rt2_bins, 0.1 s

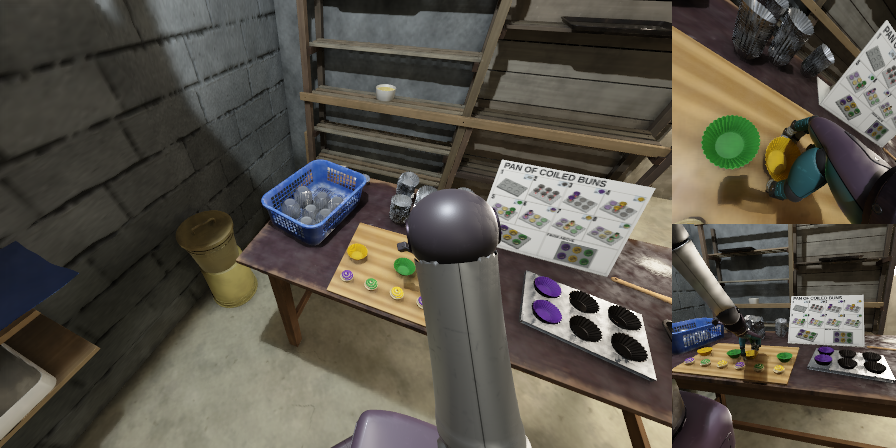R 581 83 30, 0 0 -100, 98 -20 0, 60, tips 15 9 124, 24 84 126, 6 84 126, -10 40 64, -21 39 58. Camera 18 185 744, 66 26 -70, 36 -93 0

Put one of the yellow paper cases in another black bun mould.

0 128 128 128 128 128 128 107 128 128 128 128 128 128 128 127 128 128 128 128 128 128 128
